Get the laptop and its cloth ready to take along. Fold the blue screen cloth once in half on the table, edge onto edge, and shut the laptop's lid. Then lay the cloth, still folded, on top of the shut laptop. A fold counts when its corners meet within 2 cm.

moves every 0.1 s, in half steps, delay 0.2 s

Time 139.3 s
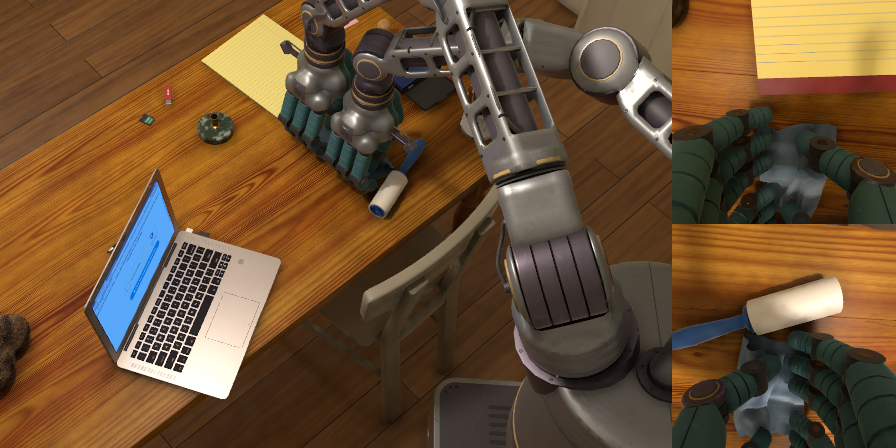C557 R523915552499600499430498429008t500482731i537518735m500518735r463518734e616781507 L499913578499600498570502572029t500530731i537472734m500473734r463473734e549744519

R504506499t500492502 L501504499
R507506502500500500500t500491502m500503500 L504504502t500507502i500497500m500497500r500497500
R508504503t500489502i500503500m500504500r500503500 Lt500508502m500497500r500497500
R510504504t500488503m500504500 L506504503t500510502i500497500m500496500r500495500
R510504504t500485503i500505500m500507500r500505500 L507504502t500511502i500497500m500495500r500495500
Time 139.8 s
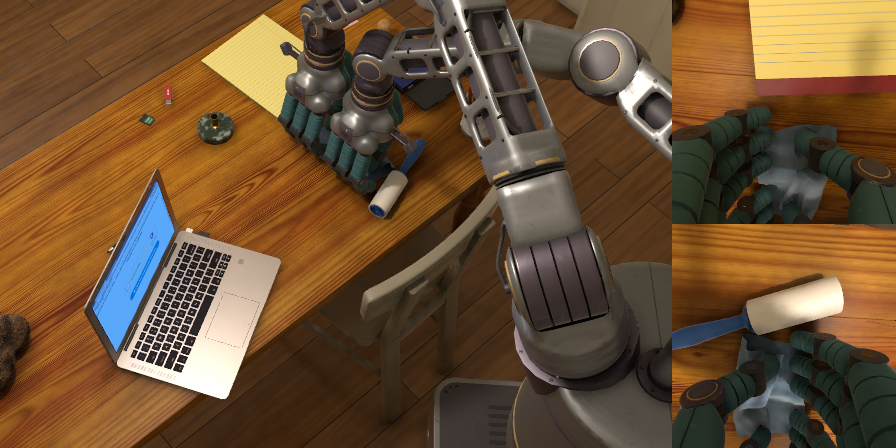C557 R523915552499600499430499429012t500479730i537521735m500520734r463521734e615781506 L499914578499600499570501572031t500529731i537470734m500471734r463471734e548744519

R510506504i500503500m500505500r500503500 L508504503t500512502i500497500m500497500
R508506503500500500500t500484502i500505500m500505500r500506500 Lt500513502i500497500m500497500
R510506502t500486502r500504500 L507504502t500513502i500496500m500497500r500497500
R510506502t500485502i500506500m500504500r500506500 L507504502t500512502
R511506503t500487502m500504500 L510504502t500513502i500496500m500496500r500496500
